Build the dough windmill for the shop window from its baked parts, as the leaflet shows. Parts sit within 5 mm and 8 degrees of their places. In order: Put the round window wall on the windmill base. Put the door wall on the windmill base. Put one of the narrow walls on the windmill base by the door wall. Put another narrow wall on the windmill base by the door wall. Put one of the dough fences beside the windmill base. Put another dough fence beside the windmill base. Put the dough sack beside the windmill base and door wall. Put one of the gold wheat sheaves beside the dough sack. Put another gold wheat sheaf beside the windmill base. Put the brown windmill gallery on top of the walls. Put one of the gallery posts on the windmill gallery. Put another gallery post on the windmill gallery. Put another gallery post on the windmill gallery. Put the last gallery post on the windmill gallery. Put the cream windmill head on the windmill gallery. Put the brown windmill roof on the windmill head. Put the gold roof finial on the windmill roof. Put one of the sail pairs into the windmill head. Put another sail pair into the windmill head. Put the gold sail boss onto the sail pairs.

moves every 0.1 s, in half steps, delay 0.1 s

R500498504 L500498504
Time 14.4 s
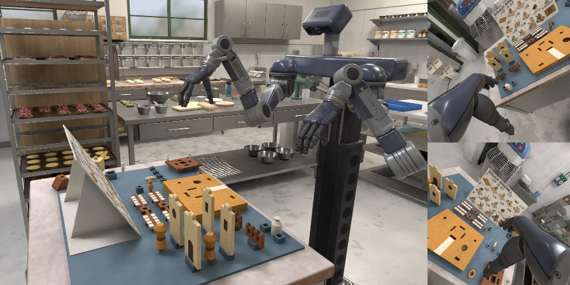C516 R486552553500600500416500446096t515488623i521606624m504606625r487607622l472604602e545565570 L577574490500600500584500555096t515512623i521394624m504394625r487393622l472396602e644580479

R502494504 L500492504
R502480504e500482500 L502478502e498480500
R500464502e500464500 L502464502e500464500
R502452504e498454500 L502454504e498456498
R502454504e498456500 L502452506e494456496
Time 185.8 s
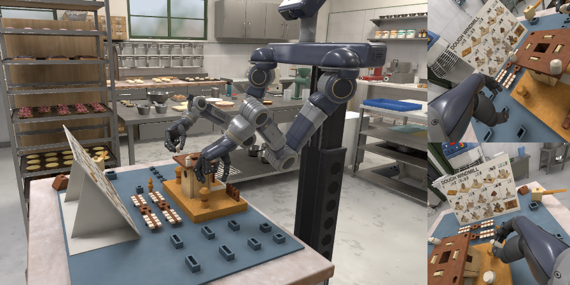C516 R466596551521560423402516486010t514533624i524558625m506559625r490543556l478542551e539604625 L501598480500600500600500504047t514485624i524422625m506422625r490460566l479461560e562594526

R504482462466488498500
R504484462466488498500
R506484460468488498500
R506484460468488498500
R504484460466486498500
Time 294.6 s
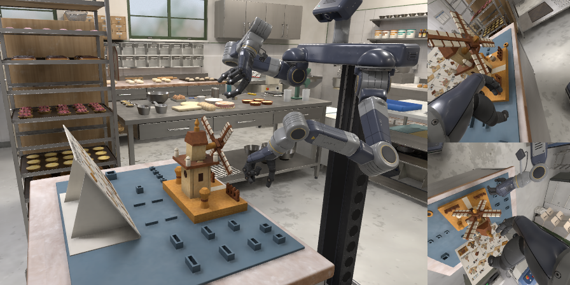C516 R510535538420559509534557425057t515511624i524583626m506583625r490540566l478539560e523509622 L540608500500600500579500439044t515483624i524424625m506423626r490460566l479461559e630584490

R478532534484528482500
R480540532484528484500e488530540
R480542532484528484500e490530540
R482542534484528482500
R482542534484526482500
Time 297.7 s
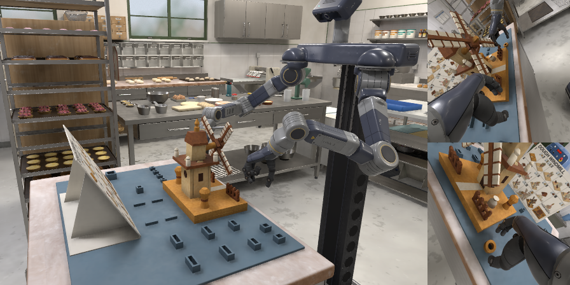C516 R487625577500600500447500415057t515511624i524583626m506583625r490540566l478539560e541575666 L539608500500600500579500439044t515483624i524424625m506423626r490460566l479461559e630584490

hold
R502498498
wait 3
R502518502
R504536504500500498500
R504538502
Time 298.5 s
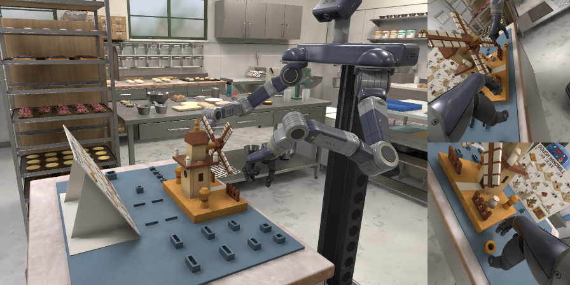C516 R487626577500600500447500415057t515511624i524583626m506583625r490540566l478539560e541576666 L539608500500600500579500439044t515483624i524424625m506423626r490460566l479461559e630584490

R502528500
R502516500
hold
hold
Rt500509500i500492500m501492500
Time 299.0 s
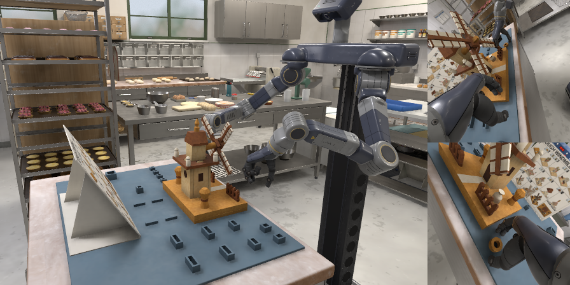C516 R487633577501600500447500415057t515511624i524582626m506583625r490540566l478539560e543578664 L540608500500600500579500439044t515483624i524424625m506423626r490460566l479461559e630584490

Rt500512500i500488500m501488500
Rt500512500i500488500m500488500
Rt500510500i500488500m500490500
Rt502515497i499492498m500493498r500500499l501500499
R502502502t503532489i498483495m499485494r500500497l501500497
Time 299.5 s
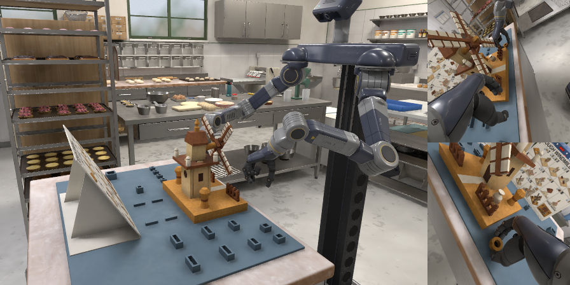C516 R487632577501600500447500415031t515524625i524570626m506569625r490540566l478539560e543578664 L540608500500600500579500439044t515483624i524424625m506423626r490460566l479461559e630584490

R504488502502500502500t504538483i497480493m499481491
R504462498502498504500t504536485i498482494m499482493r500500497l501500497
R510440492502492510500t504534486r500500497l501501497e482474508
R518434482504484518500t503530488i498483495m500484494
R524436478508478524500t502522493i498488497m500489497r500500497l500500498
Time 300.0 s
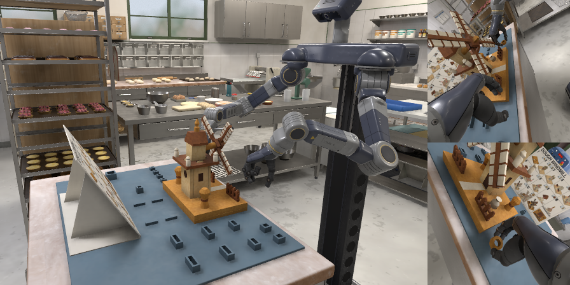C516 R488624575495600501450499413025t515527624i524568625m506567624r490540561l479539555e541576666 L539608500500600500579500439044t515483624i524424625m506423626r490460566l479461559e630584490

R526438476508476526500t501514496i498492498m500493498r500501497l500500498
R526440476508476526500t500511497i499493498m500494498l500500498
R526440476508476526500t500509498i499494499m500495498r500501498l500501498
R526440476508476526500t500509498i499495499r500501498
R526440476508476526500t500512497i499494499m500493498l500501499e476466492
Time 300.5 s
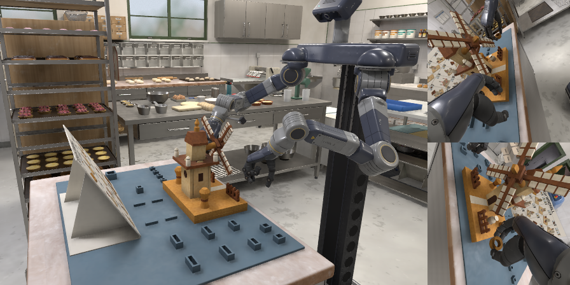C516 R494607569470595505472496404027t515526624i524568625m506568625r490541558l479540552e537569666 L539608500500600500579500439044t515483624i524424625m506423626r490460566l479461559e630584490

R526440476508476526500t501515496i499493498r500501499l500501499e474462492
R526442476508476528500r500501499l500501499e476464490
R526442478508476528500t501516496i499492498m500491497r500502499e478466488
R526442478508476526500e478464486
R526448478508476526500t501517496e478464486
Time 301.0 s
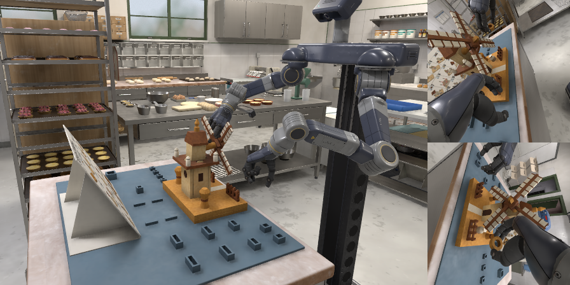C516 R500590562446584502495500400027t515526624i524568625m506567625r490543556l478542551e530560664 L539608500500600500579500439044t515483624i524424625m506423626r490460566l479461559e630584490

R526456478506476526500
R524466478508478526500
R524476478508478526500
R524486478508476526500t501515496
R524496480508476526500m500492497
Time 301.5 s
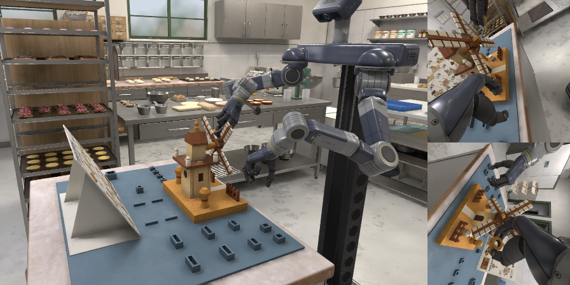C516 R505580555427568494516509402026t515526624i524568625m506567625r490543556l478542551e526552660 L539608500500600500579500439044t515483624i524424625m506423626r490460566l479461559e630584490

R524502480506476528500i499493499
R524504480506476528500t500514497
R524504480508476526500
R524506480508476526500
R522506480508476526500t501513497i499495499m499494498
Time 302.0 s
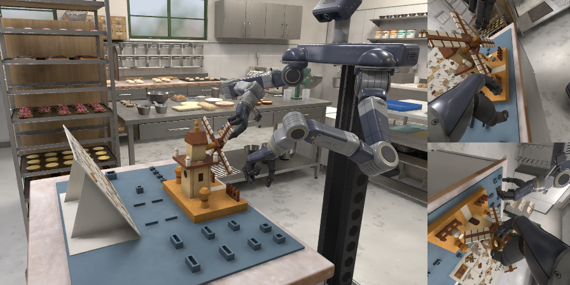C516 R511580549415548480534522409027t514525624i524567625m507567625r490543556l478542551e524551657 L539608500500600500579500439044t515483624i524424625m506423626r490460566l479461559e630584490

R522506480508476526500t501512497
R522506480508476526500t501511497i500496499
R522504480508476526500m500495499
R522504482508476526500t501510498
R520506482506478524500t501511498i499495499m500494498
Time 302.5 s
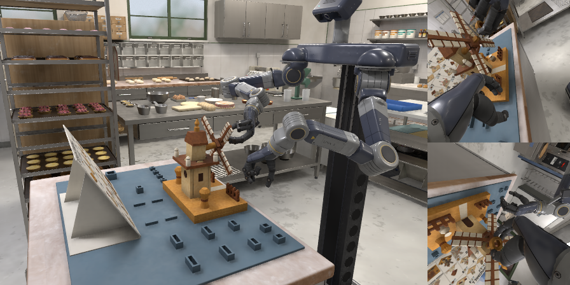C516 R516581542412529463546539421027t514526624i524568626m506568625r490543556l478542551e523549653 L539608500500600500579500439044t515483624i524424625m506423626r490460566l479461559e630584490

R510506482506482520500t501512497m500493497e494486486
R494506482504488514500e494484486
R488504486502494508500m500494498
R494502494500498502500
hold
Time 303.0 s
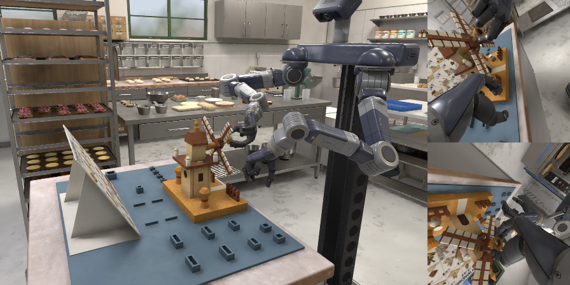C516 R516583537413518453549549428027t514526624i524568626m506567625r490543556l478542551e522546650 L539608500500600500579500439044t515483624i524424625m506423626r490460566l479461559e630584490

hold
hold
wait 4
R500502504498500502500
R498506504498500504500
R494506500
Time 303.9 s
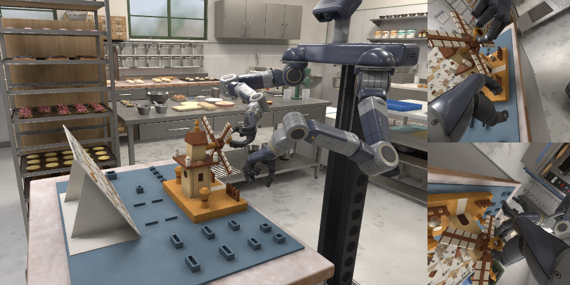C516 R516583537413517453549549428027t514526624i524568626m506567625r490543556l478542551e522547650 L539608500500600500579500439044t515483624i524424625m506423626r490460566l479461559e630584490

R492502496
R490500494
R488500494
hold
hold
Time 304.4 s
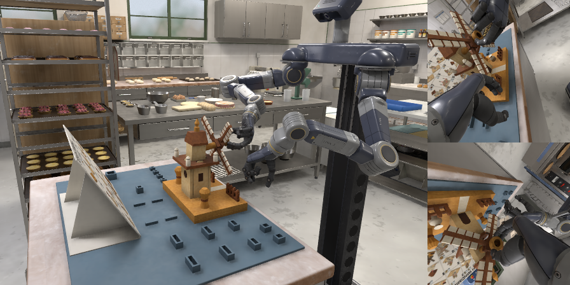C516 R513584536413516453549549428027t514526624i524568626m506567625r490543556l478542551e522548650 L539608500500600500579500439044t515483624i524424625m506423626r490460566l479461559e630584490

hold
R492498494502504498500
R486498486504506496500
R486498486502504498500
R490498490500502500500
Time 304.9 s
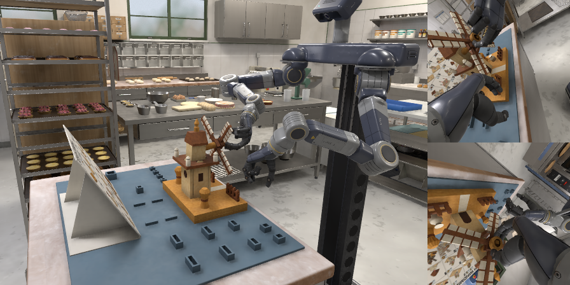C516 R511584534412518455548549427027t515526624i524568626m506568625r490543556l478542551e521546647 L540608500500600500579500439044t515483624i524424625m506423626r490460566l479461559e630584490

R496496494
hold
hold
hold
R502500500
R504502500
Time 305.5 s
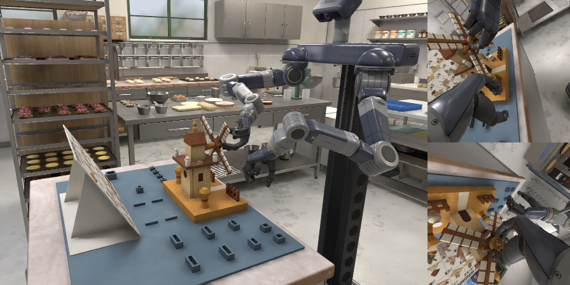C516 R510584532412519456547549427027t515526624i524568626m506567625r490543556l478542551e521545645 L540608500500600500579500439044t515483624i524424625m506423626r490460566l479461559e630584490

hold
R504500502
R504498502
hold
hold
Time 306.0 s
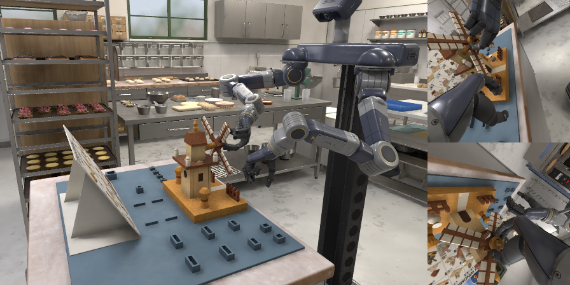C516 R510584532412519456547549427027t515526624i524568626m506567625r490543556l478542551e521546645 L539608500500600500579500439044t515483624i524424625m506423626r490460566l479461559e630584490

Rt500509498i499496499m500495498
Rt500503500i500498500m500498500
Rt500499500i500501500m500501500
Rt500498500i500502500m500502500
Rt500497500i500504500m500504500
Rt500496500i500505500m500504500
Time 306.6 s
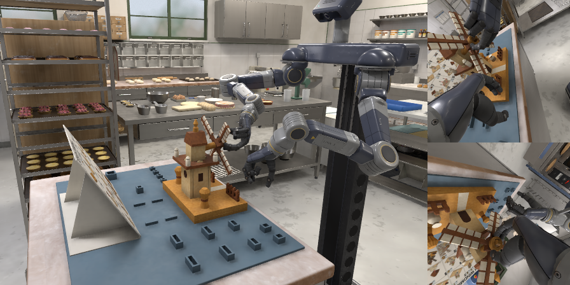C516 R510584532412519456547549427031t514523624i524570626m506569625r490543556l478542551e521546645 L540608500500600500579500439044t515483624i524424625m506423626r490460566l479461559e630584490

Rt500493500i500508500m500507500r500498504l500499504
Rm500506500l500499503
Rt501496500i500503500r500498507l501498506
Rr500500504l500500503
Rr500500504l500500503
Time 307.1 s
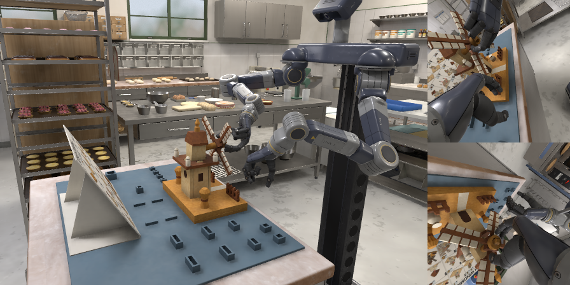C516 R510584532412519456547549427046t515516624i524578626m506577625r490541562l478540556e521546645 L539608500500600500579500439044t515483624i524424625m506423626r490460566l479461559e630584490

Rl500500502
R504498502r500500502
R520496510
R536492518r500499501l501500501
R544490524r500499501
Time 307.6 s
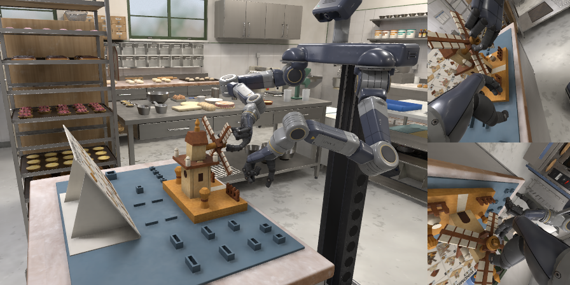C516 R513583533412518456547549427047t515516624i524578626m506577625r490541565l478540558e521546646 L539608500500600500579500439044t515483624i524424625m506423626r490460566l479461559e630584490

R548488526
R550488526l500499501
R548490524
R542492522e500502498
R536492518
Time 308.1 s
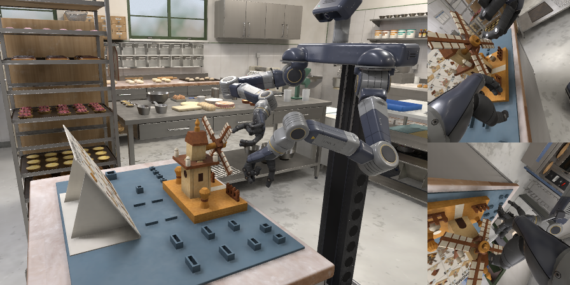C516 R525581540412519456547549427047t515516624i524578626m506577625r490540566l479539560e522549647 L540608500500600500579500439044t515483624i524424625m506423626r490460566l479461559e630584490

R522494510
R508498504
hold
hold
R482506492
R460512484
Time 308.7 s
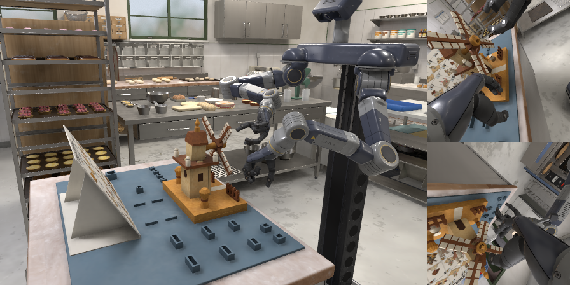C516 R529580542412519456547549427047t515516624i524578626m506577625r490540566l479539560e522549647 L539608500500600500579500439044t515483624i524424625m506423626r490460566l479461559e630584490

R450516480
R448516478
R452512478
R458508482
R470506486
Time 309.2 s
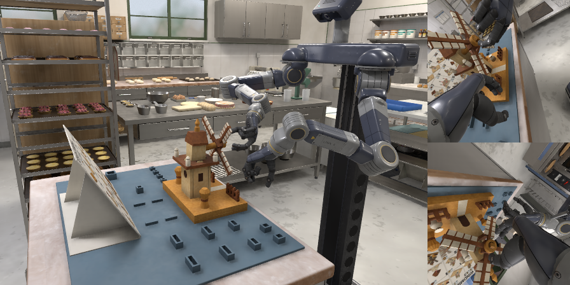C516 R516584536412519456547549427047t515516624i524578626m506577625r490540566l479539560e521548647 L539608500500600500579500439044t515483624i524424625m506423626r490460566l479461559e630584490

R480504490
R490500496
hold
hold
hold
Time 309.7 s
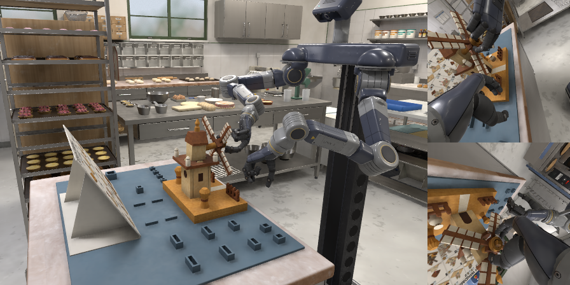C516 R510585533412518456547549427047t515516624i524578626m506577625r490540566l479539560e521547646 L540608500500600500579500439044t515483624i524424625m506423626r490460566l479461559e630584490

R502500502t500509500i500490500m500492500
Rt500505500i499497500m500498500
Rt501519497i499490498m500491498r500501498l500501498
Rt500504500i500494499m500495500r499500500l500501500
Rt500497500r500500501
Rt501507498i499496499m500498499r500500501l501500500
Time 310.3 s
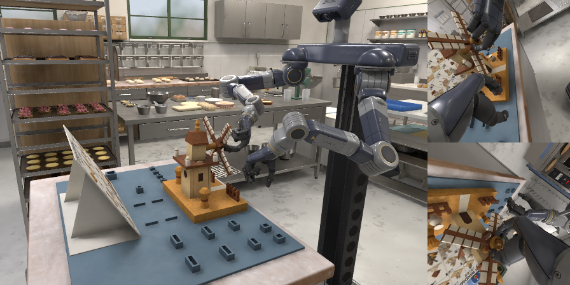C516 R510585533412518456547549427029t515526624i524570625m506570625r490540565l478539559e521547646 L539608500500600500579500439044t515483624i524424625m506423626r490460566l479461559e630584490

Rt503527491i498491497m500491496r500500498l500500498
Rt505541483i498484495m499484493r500500497l501500497
Rt504537484i498482494m499484493r500500497
Rt504536484i498480494m499482493r500500497l501500498
Rt503533486i497481494m500483493r500500497l500500498
